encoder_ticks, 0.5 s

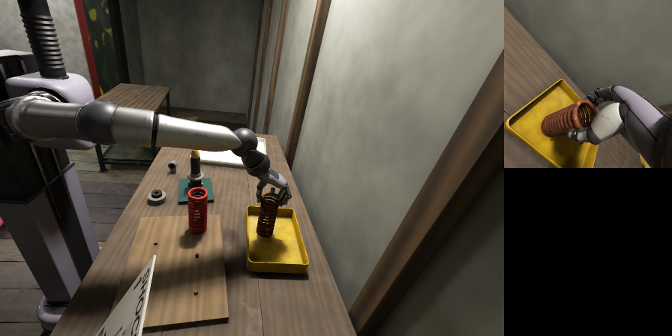R joints 106 31 56 51 -76 -45 22, 703 -229 129, 0 0 -100, 100 -3 0, 49, tips 13 7 105, 21 68 105, 5 69 106, -9 35 47. Torso joints 753. Base. Camera 572 -757 539, 10 86 -50, 99 -5 12
3259,2398,2689,2628,1181,1534,2294,49,13,7,105,21,68,105,5,69,106,-9,35,47,753,0,0,2048

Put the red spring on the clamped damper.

3341,2428,2696,2670,1210,1470,2251,73,13,-4,105,20,82,105,5,82,106,-9,33,53,753,0,0,2048
